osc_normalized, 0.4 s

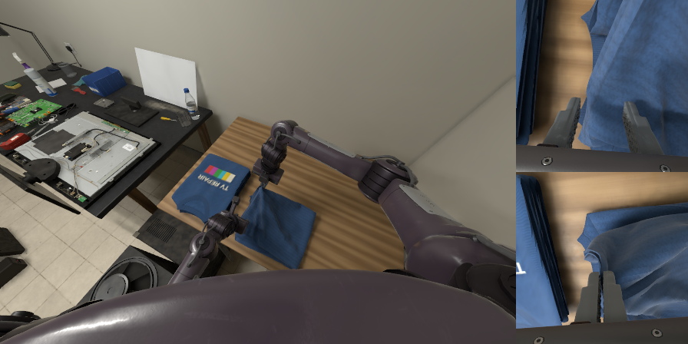R 512 -66 178, 5 13 -99, -52 -84 -14, 3. L 407 42 72, 42 -27 -87, -53 -85 0, 44. Base. Head -5 54. Camera 128 -7 802, 58 -5 -81, -9 -100 0

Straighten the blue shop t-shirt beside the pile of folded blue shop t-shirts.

[0.000, 0.000, 0.000, 0.000, 0.000, 0.000, 0.92, 0.078, -0.048, -0.141, 0.000, 0.000, 0.000, 0.20, 0.000, 0.000, 0.000, 0.000, 0.000]
